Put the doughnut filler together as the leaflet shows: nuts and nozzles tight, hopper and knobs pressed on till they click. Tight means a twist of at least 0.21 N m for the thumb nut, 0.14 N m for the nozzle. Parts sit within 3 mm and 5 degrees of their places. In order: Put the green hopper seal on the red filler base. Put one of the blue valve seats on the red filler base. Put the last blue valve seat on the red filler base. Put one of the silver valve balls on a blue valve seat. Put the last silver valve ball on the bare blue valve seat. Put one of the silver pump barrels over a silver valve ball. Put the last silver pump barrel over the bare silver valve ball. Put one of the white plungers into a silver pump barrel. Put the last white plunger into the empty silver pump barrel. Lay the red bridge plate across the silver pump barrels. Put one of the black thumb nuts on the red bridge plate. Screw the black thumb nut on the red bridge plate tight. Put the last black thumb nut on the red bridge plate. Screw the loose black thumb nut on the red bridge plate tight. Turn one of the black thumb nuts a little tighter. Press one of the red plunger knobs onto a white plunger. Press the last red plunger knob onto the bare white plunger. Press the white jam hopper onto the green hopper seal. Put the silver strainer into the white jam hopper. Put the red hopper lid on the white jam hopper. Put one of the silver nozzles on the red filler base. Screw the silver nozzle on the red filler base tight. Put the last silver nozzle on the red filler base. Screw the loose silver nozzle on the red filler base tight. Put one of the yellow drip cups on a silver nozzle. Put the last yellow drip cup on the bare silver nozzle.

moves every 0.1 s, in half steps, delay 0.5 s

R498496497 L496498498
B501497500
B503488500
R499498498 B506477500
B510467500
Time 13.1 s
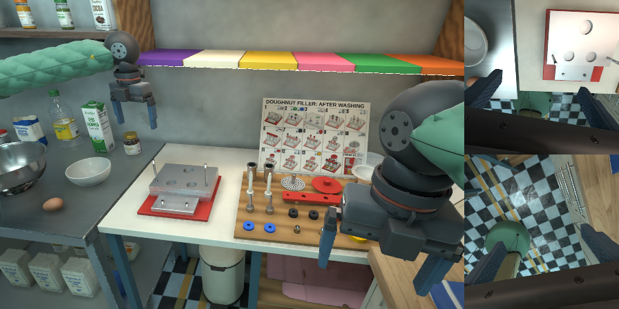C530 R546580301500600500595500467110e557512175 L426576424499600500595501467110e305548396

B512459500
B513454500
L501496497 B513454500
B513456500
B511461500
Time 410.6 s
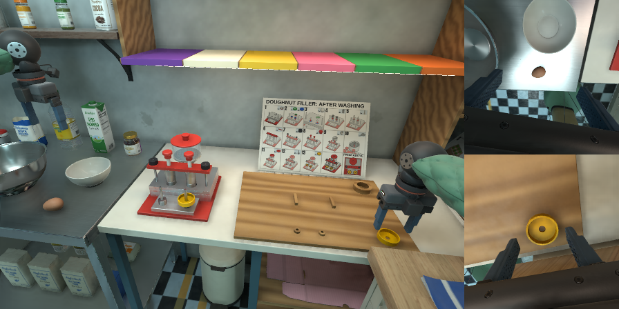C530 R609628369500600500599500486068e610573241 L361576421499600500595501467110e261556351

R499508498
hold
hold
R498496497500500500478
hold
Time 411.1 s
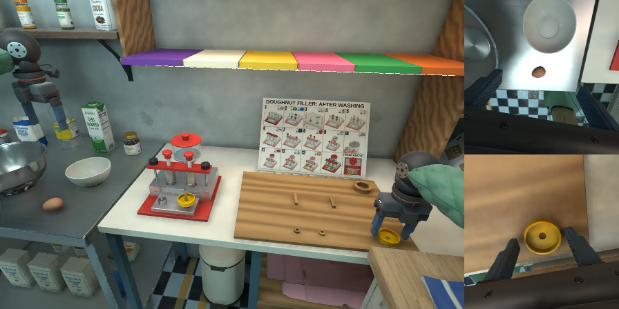C530 R609636369500600500599500486068e610576241 L361576421499600500595501467110e261556351

R501498497
hold
hold
hold
R499498498500500500492
hold
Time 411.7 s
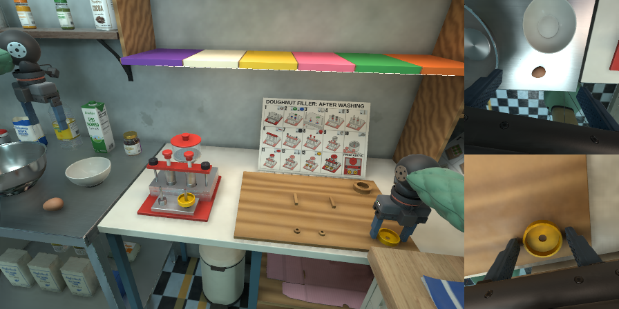C530 R608637369500600500599500486053e610576241 L361576421499600500595501467110e261556350

hold
R499486498
R494472499e498490516
R481456503
R462448508
R434446512
R413446516
R396450520
R393460519e490492554
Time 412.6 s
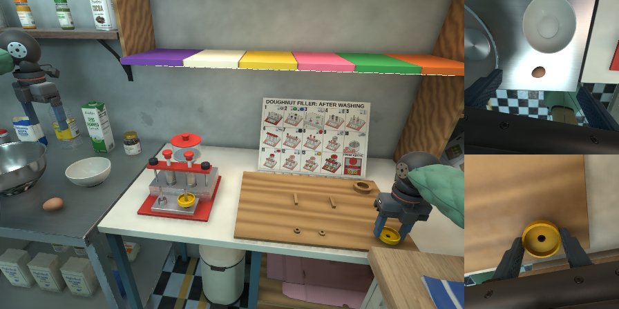C530 R607632369500600500599500486053e610574241 L361576421499600500595501467110e261556350

R389464520
R389466520
R389470520
R392474518
R393476520e480494568
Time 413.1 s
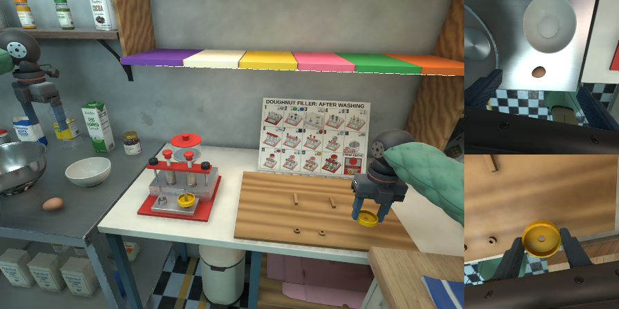C530 R586621373500600500599500486053e609572248 L360576421499600500595501467110e261556350

R389476520
R392476521
R388480518
R391480519
R388482518e464496581
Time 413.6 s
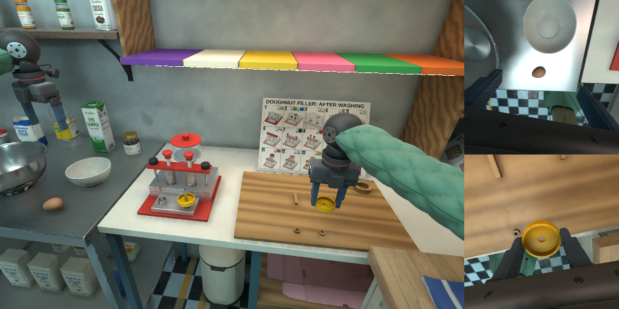C530 R557614379500600500599500486053e606571262 L360576421499600500595501467110e261556350

R391484519
R389484520
R390486522
R390488522
R392490521e441502586
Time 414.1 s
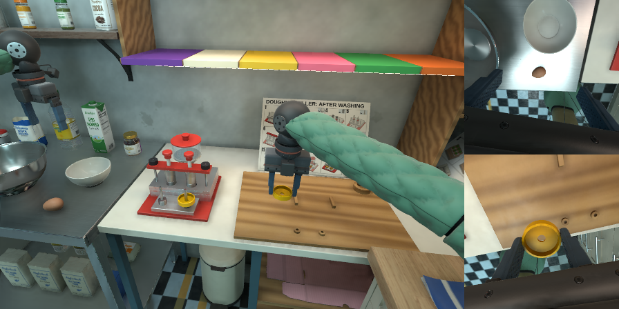C530 R529609384500600500599500486053e599570279 L360576421499600500595500467110e261556350

R391490519e441498582
R388488518e437494582
R386490519
R389494520
R389496520
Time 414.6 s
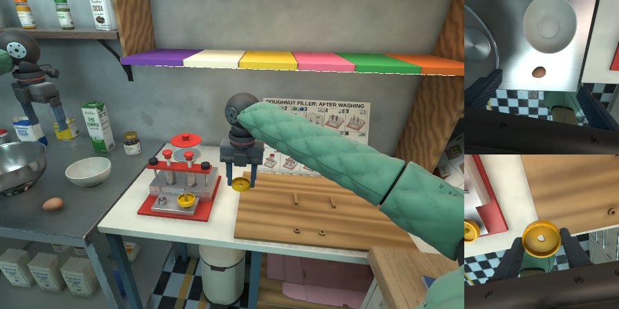C530 R500606390500600500599500486053e587569299 L360576421499600500595500467110e261556350

R392502518
R391506519e417506571
R399512518e422506563 Le508502509
R410514516e426510555
R430524510e441524541
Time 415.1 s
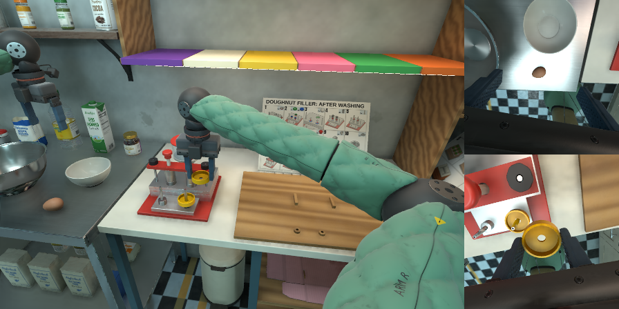C530 R471605396500600500599500486053e570568319 L360576421499600500595500467110e261556351

R452522507e455516530 Le508504509
R475528502
R493522500
R499508498
hold
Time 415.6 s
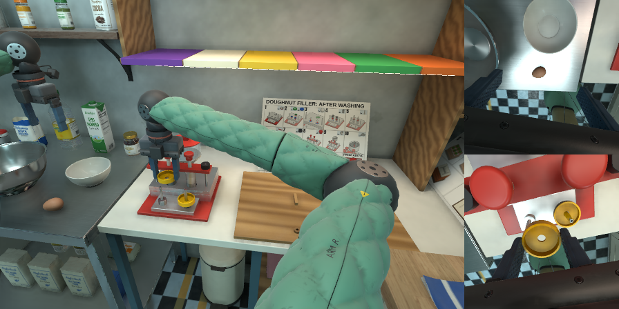C530 R447609401500600500599500486053e553569333 L360576421499600500595500467110e261555351

hold
hold
hold
hold
R505496497
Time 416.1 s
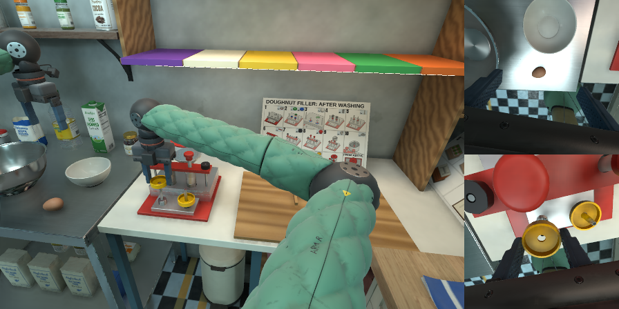C530 R443614401500600500599500486053e550572334 L360576421499600500595501467110e261556351

hold
hold
hold
R501498494
R501502494
R502512496
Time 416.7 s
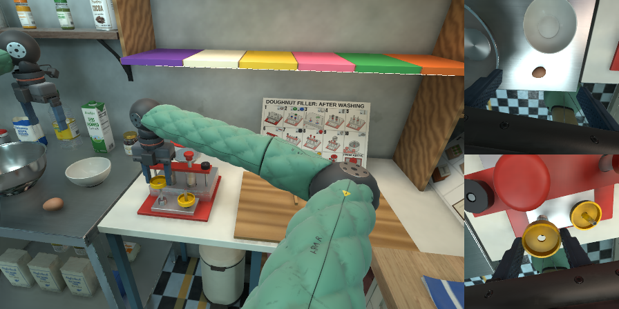C530 R444614401500600500599500486053e551572334 L360576421499600500595500467110e261556351

R502524496
R502534496
R501540497
R501544497
R501540497
R501532497
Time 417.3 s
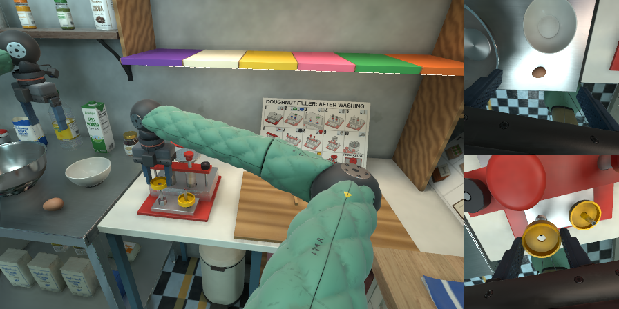C530 R444616401500600500599500486053e551574334 L360576421499600500595500467110e261556351

R501522497
R501510497
hold
hold
R502500499500500500514
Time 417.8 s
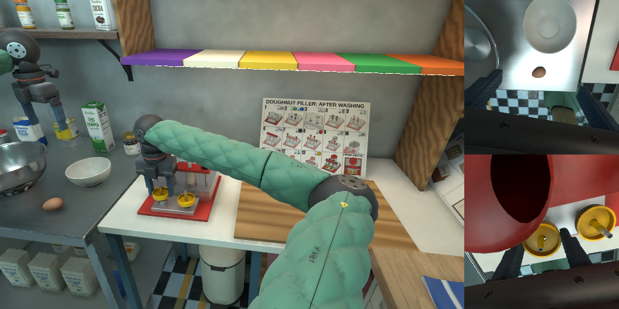C530 R444627401500600500599500486053e551580333 L360576421499600500595500467110e261556351

R502500499500500500512
hold
hold
hold
hold
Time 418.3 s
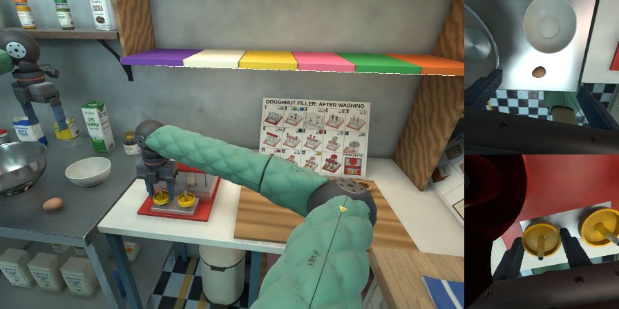C530 R444629401500600500599500486053e551580333 L360576421499600500595500467110e261556351

hold
R502484496
R502470496e493484507
R501450497
R499434496500500500504
R506422487
R513420472500500500509
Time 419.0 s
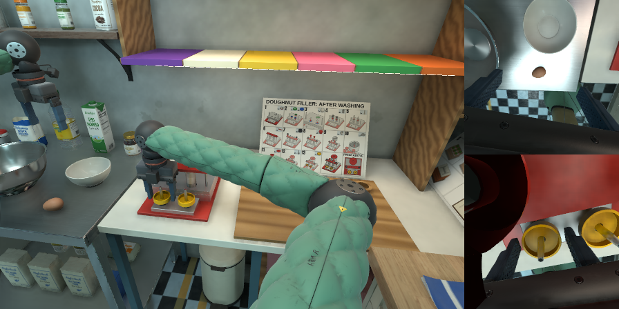C530 R444629401500600500599500486065e551580333 L360576421499600500595500467110e261556351

R526420452
R534422435500500500506e537464476
R537432428
R533448430
R530464440
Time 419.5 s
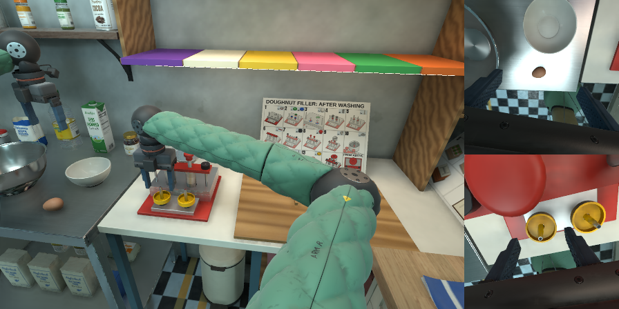C530 R445614399500600500599500486074e553572333 L360576421499600500595500467110e261556351

R525480450
R518496465
R511506476
R507508488
hold
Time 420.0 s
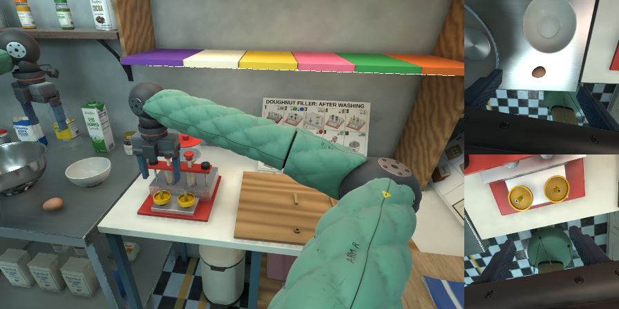C530 R452598384500600501599500486080e564564325 L360576421499600500595500467110e261556351

R501498497
hold
hold
hold
hold
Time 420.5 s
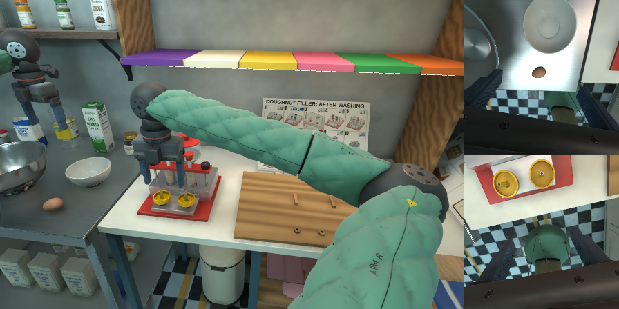C530 R456598378500600500599500486080e567565322 L360576421499600500595500467110e261556351

hold
hold
hold
hold
hold
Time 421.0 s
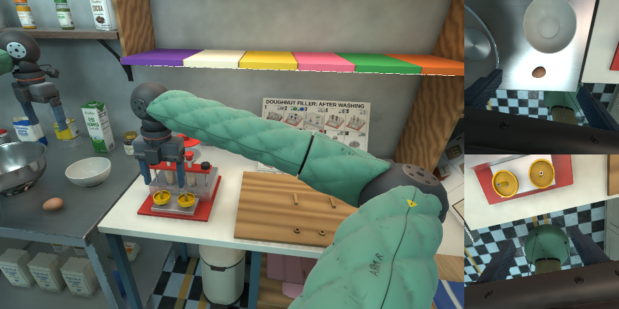C530 R456598378500600500599500486080e567565322 L360576421499600500595500467110e261556351

hold
hold
hold
hold
hold
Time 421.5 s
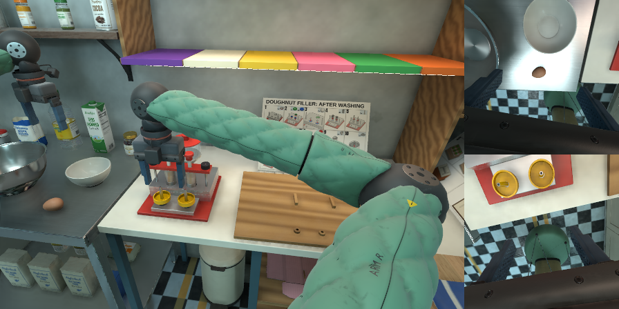C530 R456598378500600500599500486080e567565322 L360576421499600500595500467110e261556351

done
